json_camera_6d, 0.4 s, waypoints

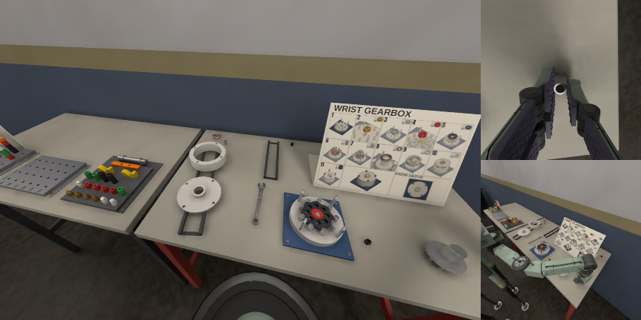R 679 249 400, 0 74 67, 92 25 -28, 12. Base. Head 12 42. Camera 488, 0 -74 -67
{"arm": {"position": [0.679, 0.249, 0.400], "rotation": [0.381, -0.619, 0.687, 0.925, 0.254, -0.284], "gripper": 0.012}, "base": [0.000, 0.000, 0.000], "head": [0.210, 0.735]}

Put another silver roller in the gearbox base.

{"arm": {"position": [0.678, 0.244, 0.397], "rotation": [0.382, -0.619, 0.686, 0.924, 0.255, -0.284], "gripper": 0.000}, "base": [0.000, 0.000, 0.000], "head": [0.212, 0.735]}
